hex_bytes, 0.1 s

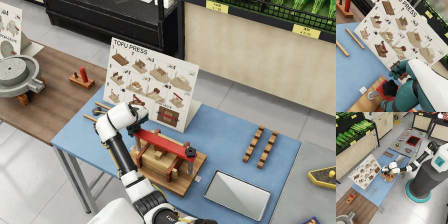R -173 1060 832, -1 100 0, 23 0 97, 57, tips 14 10 124, 24 82 125, 6 83 125, -10 40 63, -21 39 57. Base. Camera 1228, -3 76 65, 100 4 0

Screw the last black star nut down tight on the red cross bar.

8018007A780080080069A80380C8038008008008008008008008008007FD7FD810800800800
